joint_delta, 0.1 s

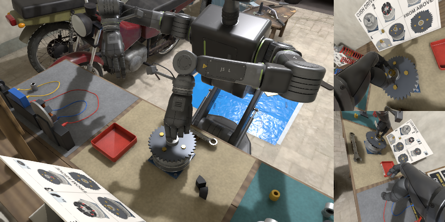R joints 122 66 -79 111 105 -76 5, 474 -231 190, 0 0 -100, 71 70 0, 57, tips 15 11 124, 24 83 126, 6 83 125, -10 40 66, -21 39 60. L joints 125 23 -97 97 74 -92 94, 575 76 131, 0 0 -100, -93 -38 0, 15, tips 15 -25 124, 15 -67 125, 6 -43 74, -10 -40 66, -21 -39 59. Torso joints 145. Base. Camera 976 347 713, -57 -42 -70, -59 81 0

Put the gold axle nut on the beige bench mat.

R500500500500500500500501t500500500i500500500m500500500r500500500l500500500 L500498500498501495511501t500499500i500499500m500500500r500500500l500499500 B500500500
